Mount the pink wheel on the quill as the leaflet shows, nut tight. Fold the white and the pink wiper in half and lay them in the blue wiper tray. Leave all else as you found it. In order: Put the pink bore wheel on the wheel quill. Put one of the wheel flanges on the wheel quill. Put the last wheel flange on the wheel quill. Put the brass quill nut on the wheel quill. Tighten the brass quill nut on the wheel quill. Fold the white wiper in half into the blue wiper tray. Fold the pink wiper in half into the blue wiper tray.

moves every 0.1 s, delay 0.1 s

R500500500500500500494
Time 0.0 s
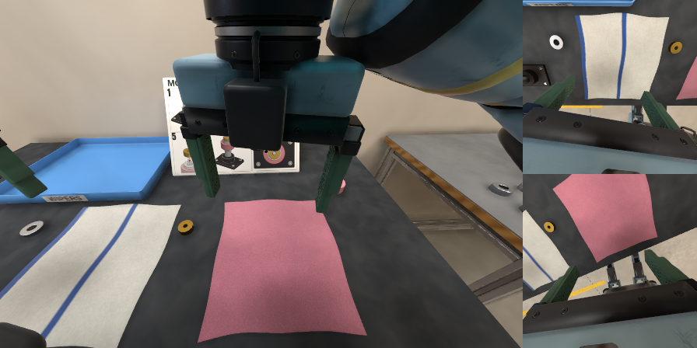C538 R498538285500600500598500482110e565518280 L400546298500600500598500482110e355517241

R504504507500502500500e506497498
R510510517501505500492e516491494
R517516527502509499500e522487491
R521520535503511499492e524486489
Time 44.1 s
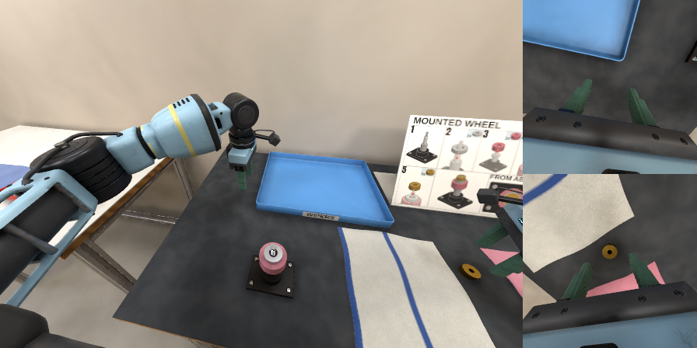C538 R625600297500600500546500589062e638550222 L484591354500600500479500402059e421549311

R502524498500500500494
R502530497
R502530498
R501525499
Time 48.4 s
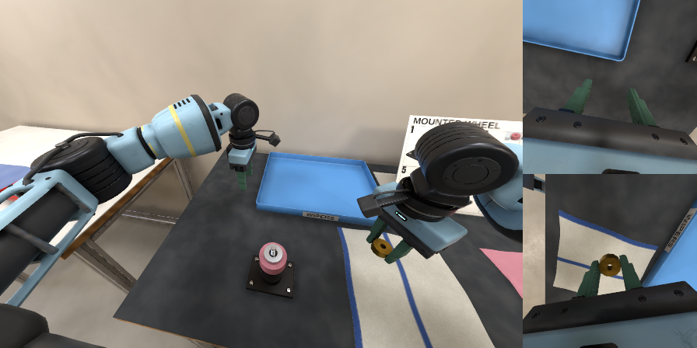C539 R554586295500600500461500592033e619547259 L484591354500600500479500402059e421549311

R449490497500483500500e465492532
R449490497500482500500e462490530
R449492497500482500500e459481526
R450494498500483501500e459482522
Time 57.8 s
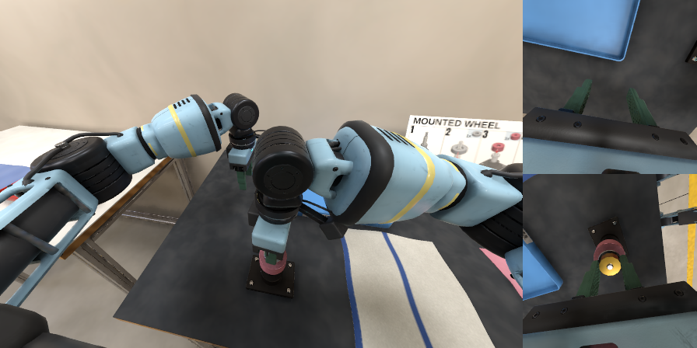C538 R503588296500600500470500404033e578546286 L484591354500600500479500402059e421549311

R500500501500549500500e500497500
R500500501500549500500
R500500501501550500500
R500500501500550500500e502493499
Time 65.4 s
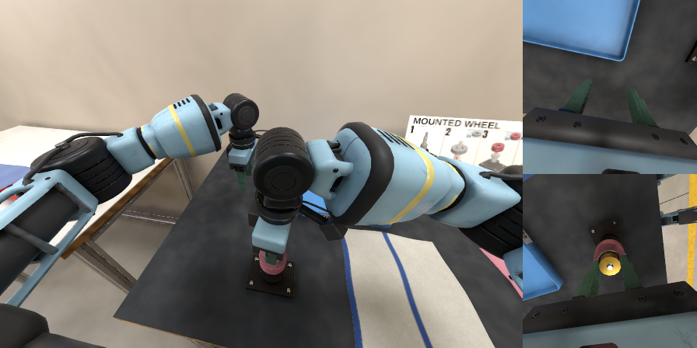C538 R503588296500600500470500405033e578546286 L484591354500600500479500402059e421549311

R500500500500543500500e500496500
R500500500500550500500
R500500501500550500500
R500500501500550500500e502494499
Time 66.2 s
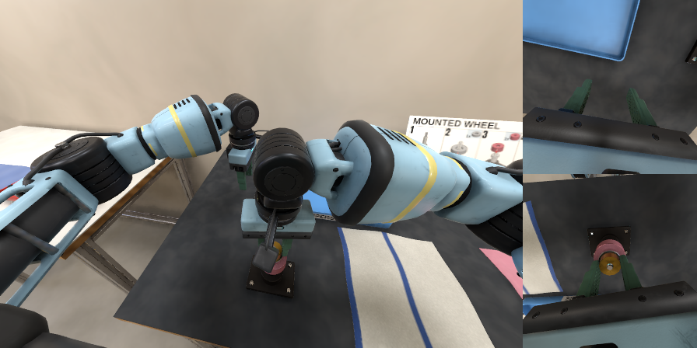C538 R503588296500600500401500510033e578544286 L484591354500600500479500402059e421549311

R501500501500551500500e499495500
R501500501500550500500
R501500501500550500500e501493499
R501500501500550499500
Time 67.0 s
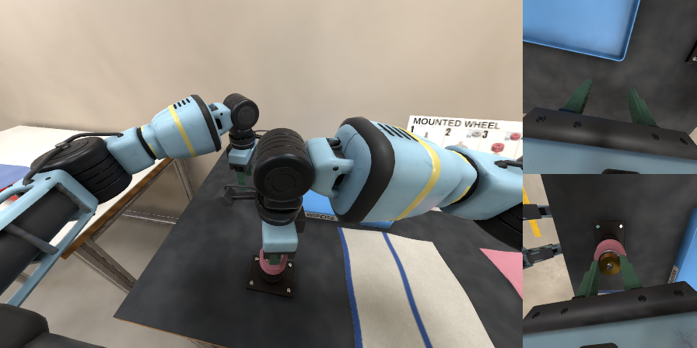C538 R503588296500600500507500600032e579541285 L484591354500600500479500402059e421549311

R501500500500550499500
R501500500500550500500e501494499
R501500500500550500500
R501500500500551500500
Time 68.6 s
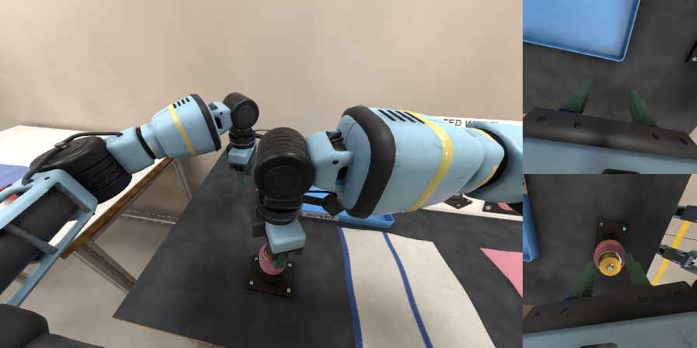C538 R503588296500600500522500402048e579530283 L484591354500600500479500402059e420549311

R500500500500496499500
R500500500500479500500e500500500
R499500500500460500500
R500500500500451500500
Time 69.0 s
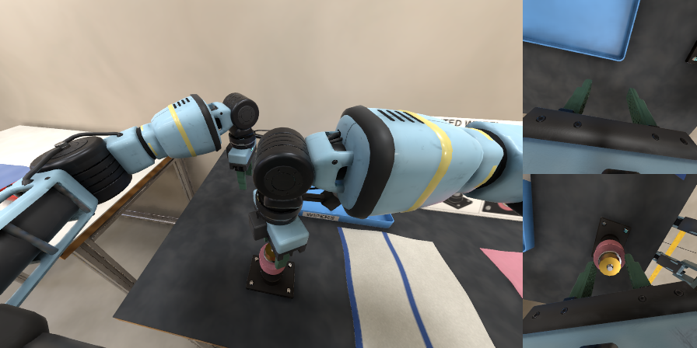C538 R503588296500600500543500410048e579530283 L484591354500600500479500402059e421549311

R500501500500450500500
R500500500500450500500e501506501
R500500500500450500500
R500500500500450500500
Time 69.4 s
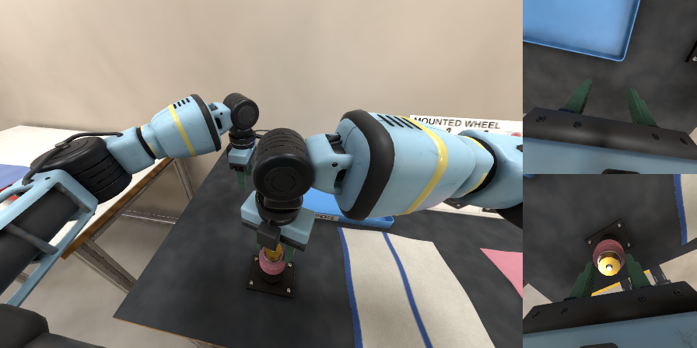C539 R503588296500600500594500465048e579533284 L484591354500600500479500402059e421549311

R500500500500450500500e500505501
R500500500500450500500
R500500500500450500500
R499500500500450500500
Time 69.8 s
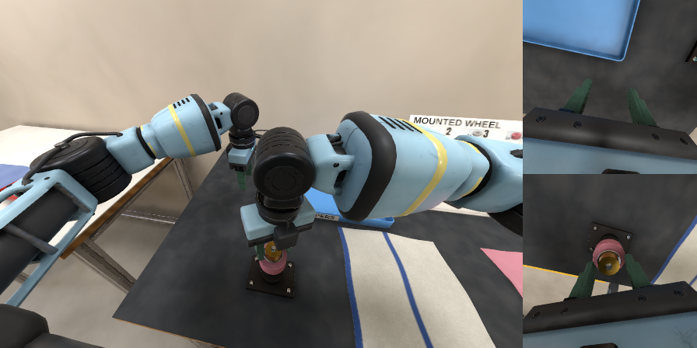C539 R503588296500600500592500539048e579536284 L484591354500600500479500402059e421549311

R499500500500450500500e498504501
R500500500500450500500
R500500500500450500500
R500500500500450500500e501502500
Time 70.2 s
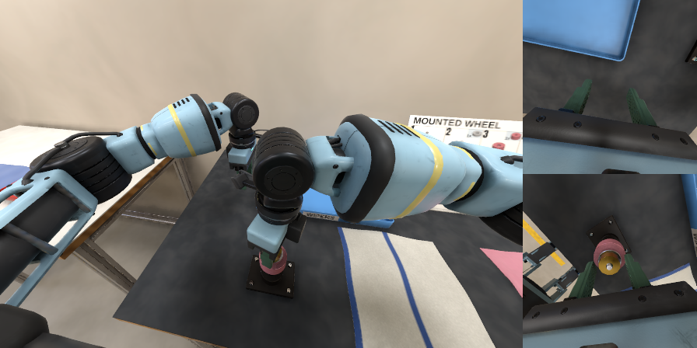C538 R503588296500600500539500592048e579539285 L484591354500600500479500402059e421549311

R500500500500449500500
R500500500500450500500
R500501500500450500500
R500500500501450500500
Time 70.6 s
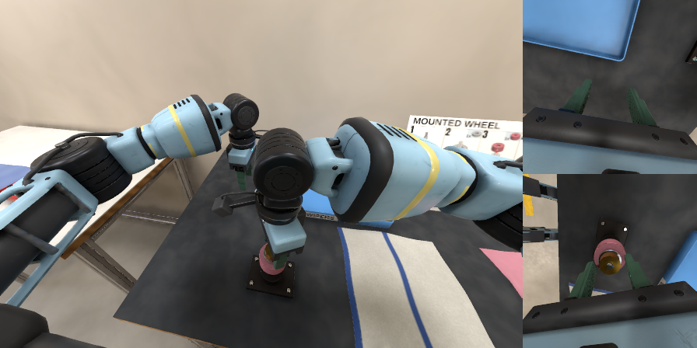C538 R503588296500600500463500593048e578541285 L484591354500600500479500402059e421549311

R500500500500450500500e501501500
R500500500500451500500
R500500500500450500500
R500500500500450500500
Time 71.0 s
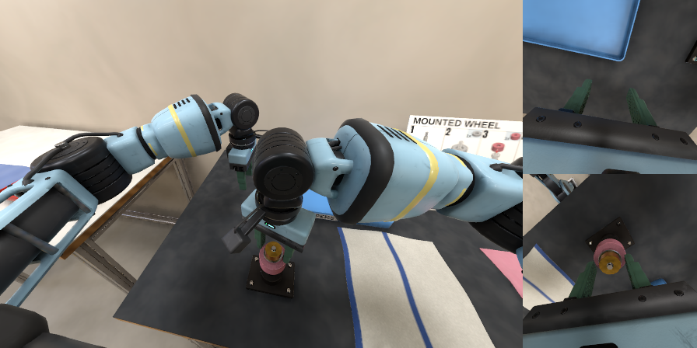C538 R503588296500600500409500542048e578542285 L484591354500600500479500402059e421549311

R500500500500450500500
R500500500500450500500e500501500
R500500500500450500500
R500500500500450500500
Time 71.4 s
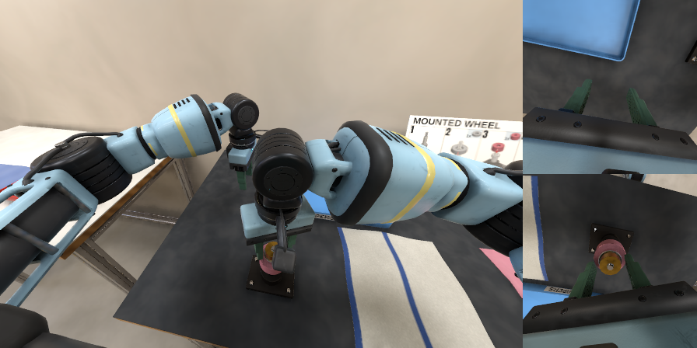C538 R503588296500600500406500467048e578544286 L484591354500600500479500402059e421549311

R500500500500450501500
R500500500500450501500e501501500
R500500500500454500500
R500500500500472500500
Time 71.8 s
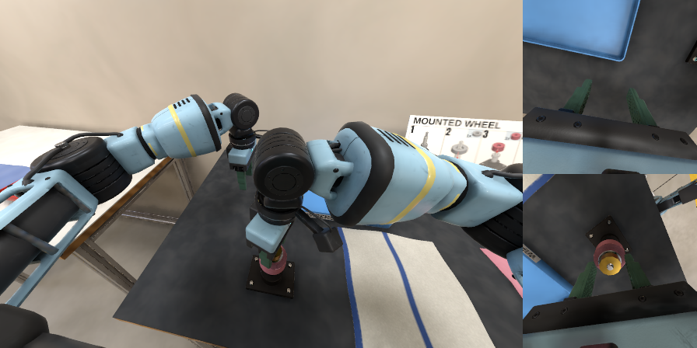C538 R503588296500600500454500411048e578545286 L484591354500600500479500402059e421548311

R500500500500490500500
hold
R500500500500500500460
R500500500500500500460
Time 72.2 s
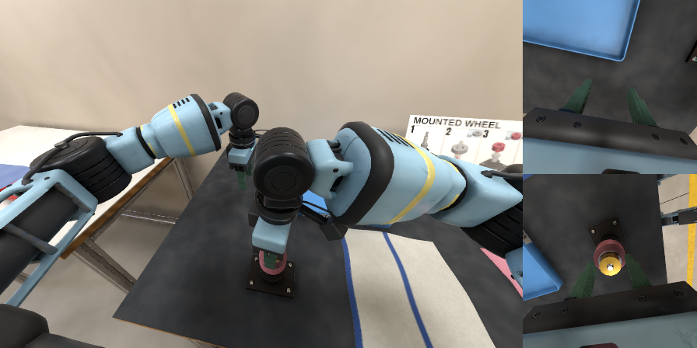C538 R503588296500600500470500405048e578546286 L484591354500600500479500402059e421549311

R500500500500500500460
R500500500500500500467
hold
hold
R500500500500523500500
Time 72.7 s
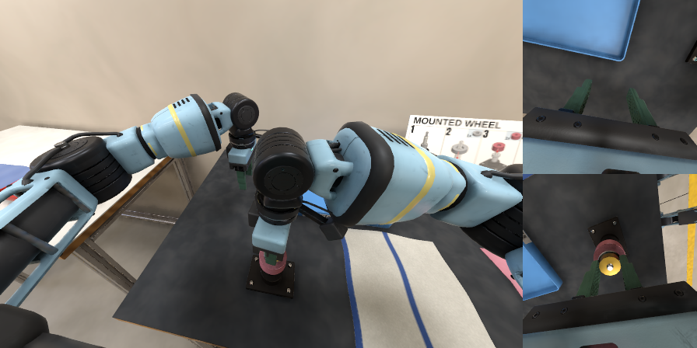C538 R503588295500600500470500404033e578546286 L484591354500600500479500402059e421549311

R500500500500546500500
R500500500500553500500e502495499
R500500501500553500500
R500500501500554500500
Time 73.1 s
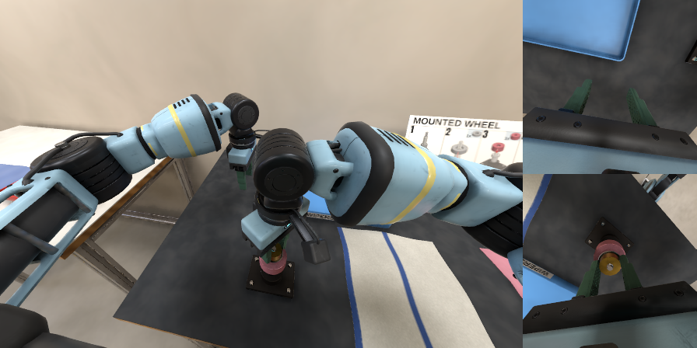C538 R503589296500600500419500441033e578545286 L484591354500600500479500402059e421549311

R500500501500554500500
R501500501500553499500e500494500
R501500501500554499500
R501500501500554500500
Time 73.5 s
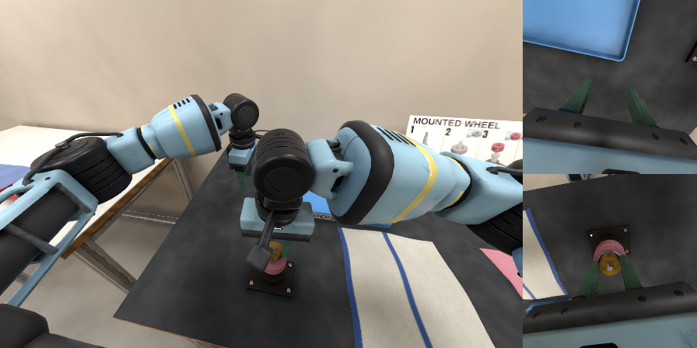C538 R503588296500600500402500519033e578544286 L484591354500600500479500402059e421549311

R501500501500553500500
R501500501500553499500e501492499
R501500501500554499500
R501500501500554500500
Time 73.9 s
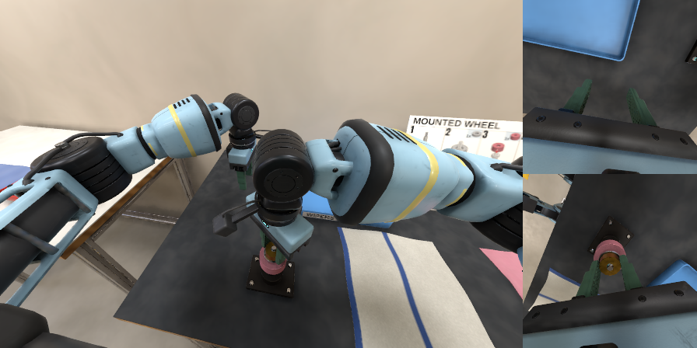C538 R503589296500600500447500585033e578542286 L484591354500600500479500402059e421549311

R501500501499553500500
R502500500499554500500e502493499
R502500500500554499500
R502500500499554499500
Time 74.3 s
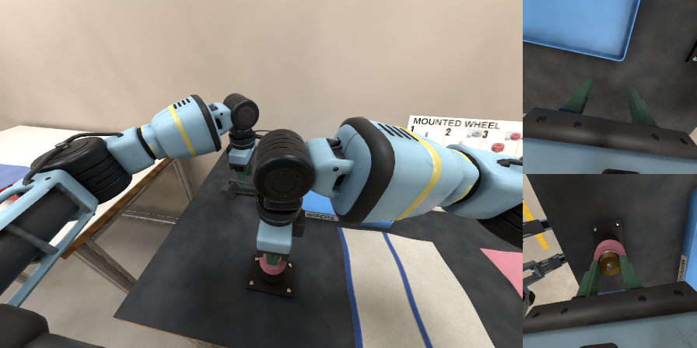C538 R503588296499600501526500597033e579540285 L484591354500600500479500402059e421549311

R502500500499554500500
R501500500500553500500e500493499
R501500500500550500500
R501500500499531500500
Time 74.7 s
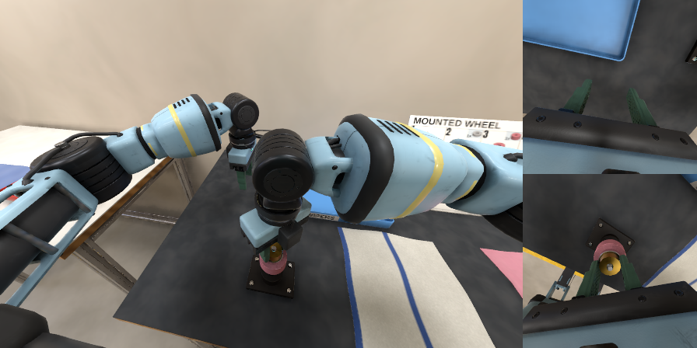C539 R503589296500600501587500549034e579537285 L484591354500600500479500402059e421549311

R501500500500512500500
R501500501500503500500
hold
R501500501500500500520
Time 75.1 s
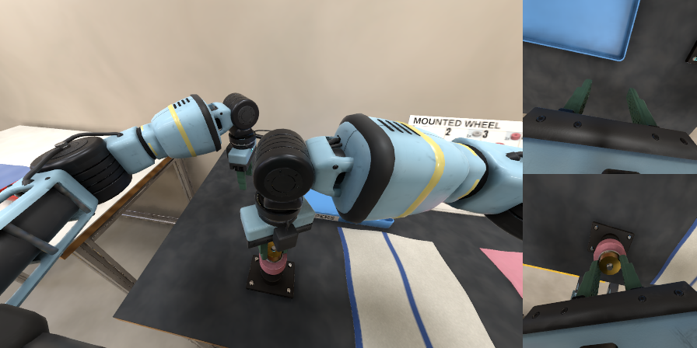C538 R503589296500600500595500531033e579537285 L484591354500600500479500402059e421549311

hold
hold
hold
R500498499
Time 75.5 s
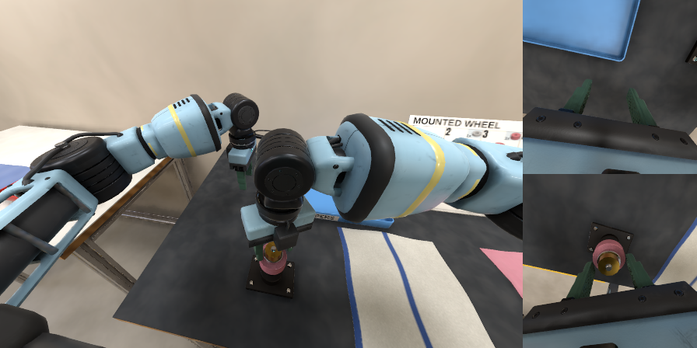C539 R503589296500600500595500531053e579537285 L484591354500600500479500402059e421549311

R500487499
R501476500500499499500
R504480498500493499500
R509490496500486500500
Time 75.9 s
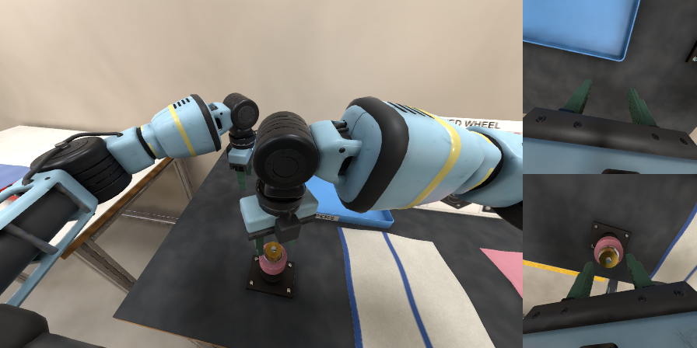C538 R504582296500600500594500533053e579534284 L484591354500600500479500402059e421549311

R514497496500483500500
R516499495500483500500
R517501495499483500500e517501494
R517502496499483500500
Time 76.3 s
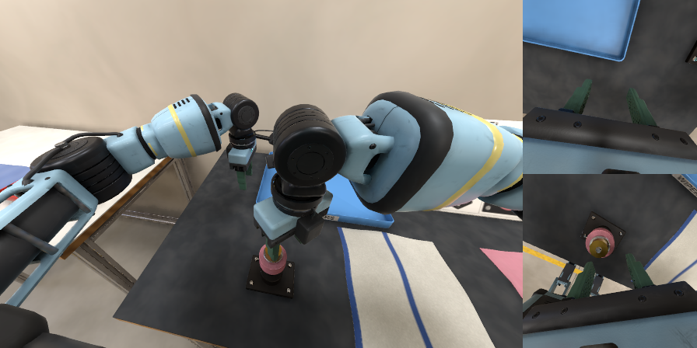C538 R510580293500600500583500556053e584534283 L484591354500600500479500402059e421549311

R517504496500483500500
R517505496500483500500
R517506497500483500500
R515505498500484500500
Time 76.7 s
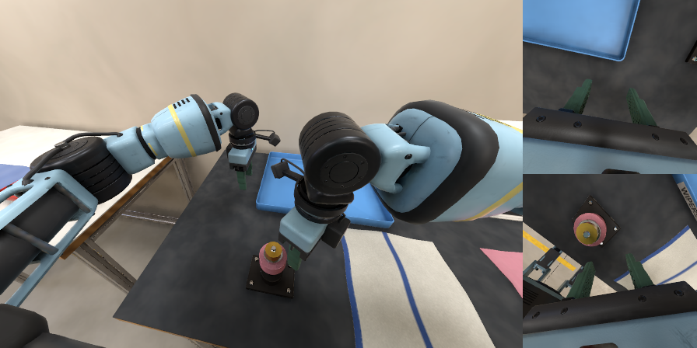C538 R517582292500600500565500576053e591536280 L484591354500600500479500402059e421549311

R512504498500486500500
R509503499500490500500
R504502500500495500500
hold
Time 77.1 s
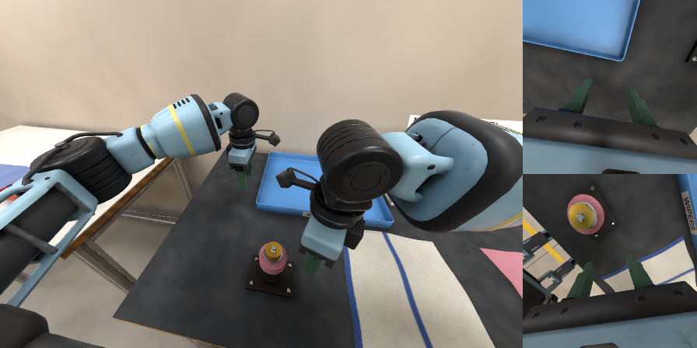C538 R522584291500600500550500586053e597539277 L484591354500600500479500402059e421549311

R500500500
hold
hold
B501496500
B503491500
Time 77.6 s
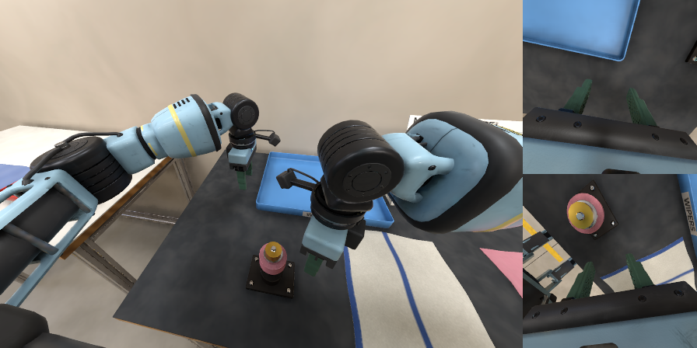C538 R522584291500600500550500587053e597539277 L484591354500600500479500402059e421549311

B505485500
B506479500
B508474501
B509470501
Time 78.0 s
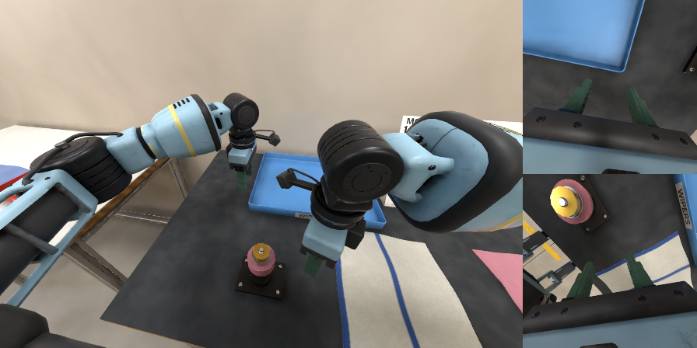C539 R522584291500600500550500587053e596539277 L484591354500600500479500402059e419549310

B509467500
B510466500
B510466501
B510467501
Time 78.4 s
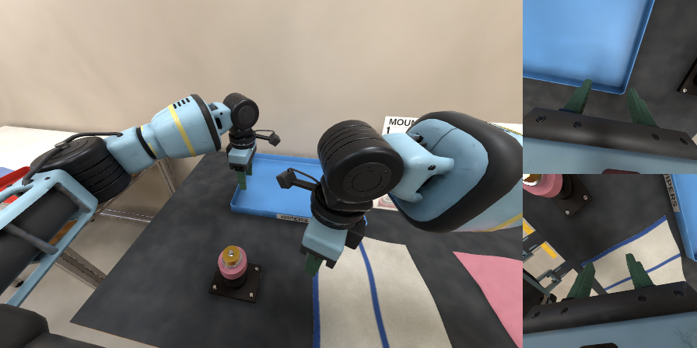C538 R522584291500600500550500587053e595539277 L484591354500600500479500402059e418549311

B509469500
B508473500
B507478501
B505483501
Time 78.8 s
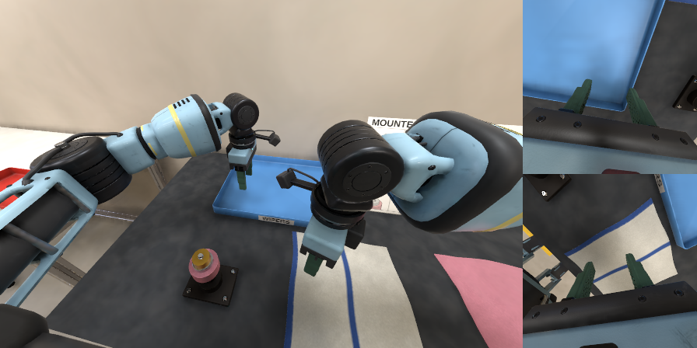C538 R522584291500600500550500587053e595539277 L484591354500600500479500402059e419549310

B503489500
B502495500
hold
hold
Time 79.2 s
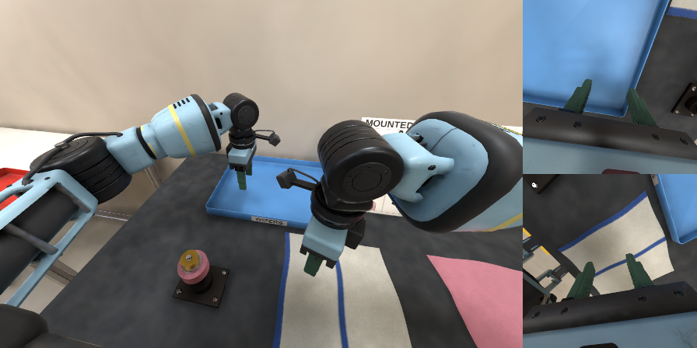C538 R522584291500600500550500587053e597539277 L484591354500600500479500402059e420549311

hold
hold
R513501495500500500496 L507501487500500500481
R525502491500500500490 L513503474
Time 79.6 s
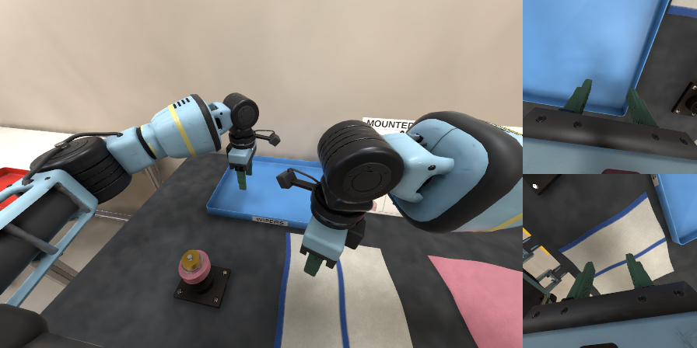C538 R523584291500600500550500587052e597539277 L484591353500600500479500402059e421549311

R536502486 L518504463
R543502484500500501497 L521505456
R546503483 L523506453499500500500
R547503484500499500500 L523506453e509503501
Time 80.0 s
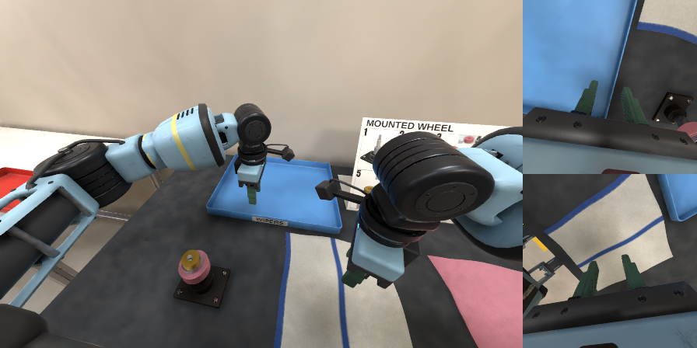C538 R540585285499600500550500587040e611541267 L493593337500600501479501402040e420551310

R547503485500498500500 L523505453
R542506487500497501500 L522505454
R521516496501492501500e518509474 L522506454
R503525503501488501500e505510493 L522505454
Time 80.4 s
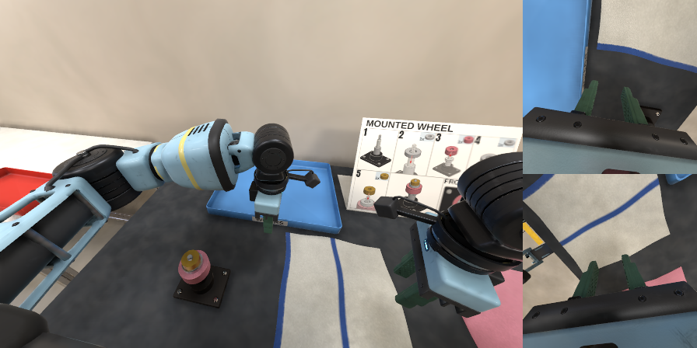C538 R558588279497600501546500589040e627545248 L503596316500600501480501402040e425553311

R509528499500486501500 L521505455499500500500
R524526493500486500500 L521505456
R521514498500489498500 L519504462
R509502507499492497500 L514503472
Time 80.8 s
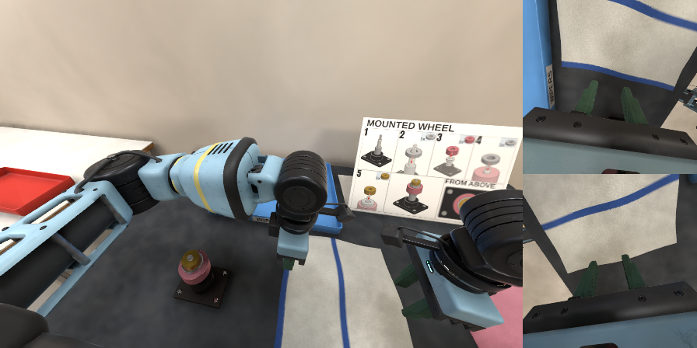C539 R564599277497600501527500596040e632550240 L512598296500600501479501402040e435555311

R501498509499495497500 L506502486
L501501497499501500500
hold
hold
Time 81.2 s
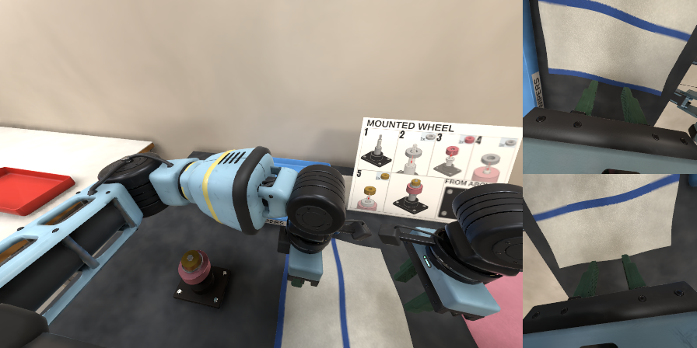C539 R566599280500600499521501598040e631550241 L515599291500600500479500402040e441556310

R500511500 L499511499500499500500e498502500
R500523501500499500500 L498522499
R501529500 L498528499500499500500
R502529500 L499529499500499500500
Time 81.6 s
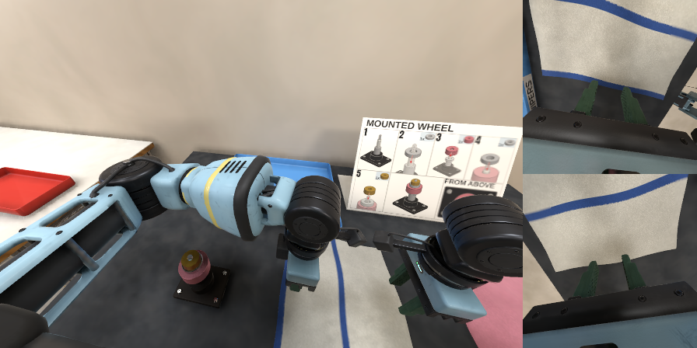C539 R566605280500600499520501598040e631552241 L515605291500600500480500402040e440558310

R501526500 L499526499
R500521500 L499520499
R499515500 L500514500
R500510500 L500509500
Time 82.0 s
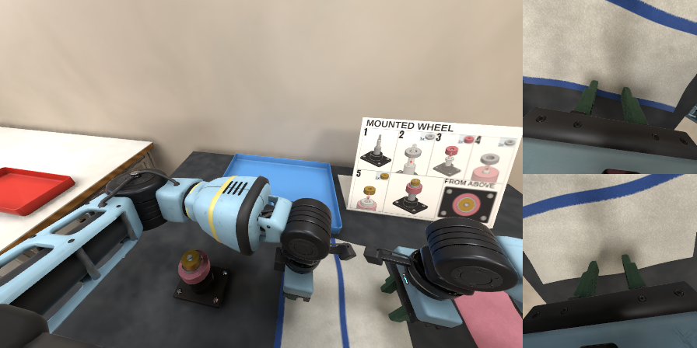C538 R566616280500600499520501598040e631558240 L514615290500600500480500402040e439564309

R500507500 L500508500
R500507500 L500507500
Re501498500 L500506500
hold
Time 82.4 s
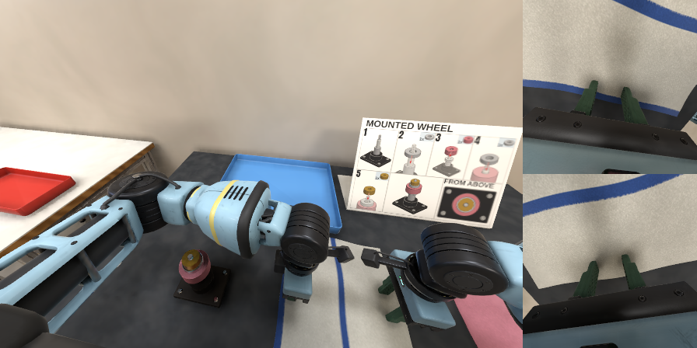C538 R566618281500600500520500598040e631559241 L515617291500600501481501402040e439566310

hold
R499505500500500501490 L500505500499500500490
R499505500500500501490 L501505500499500500490
R499504500500500500490 L501504499499500500490
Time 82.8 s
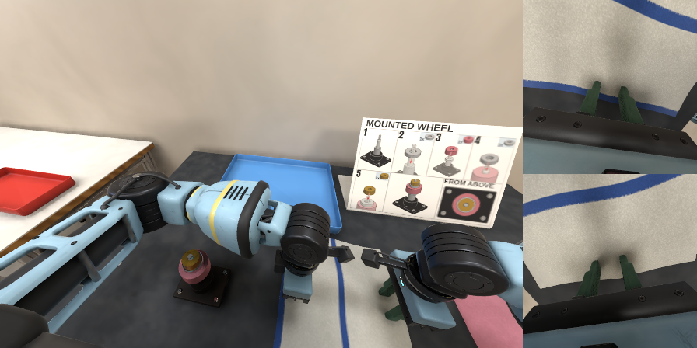C538 R566618280500600500520500598031e631558241 L515617291500600501481501402031e439566309

R499504500500500500490 L501504499499500500490
R499504500500500501490 L501503499499500500490
R499503501500500501490 L502503499499500500490
R499503501500500501490 L501503499499500500494
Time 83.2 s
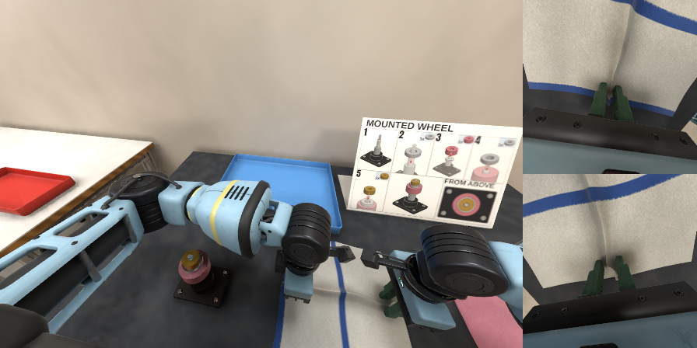C538 R566618280500600500520500598015e631558241 L515617291500600501481501402012e440566309

R499503501500500501494 L501503499499500500494
R499503500500500500494
L500503499499500500495
hold
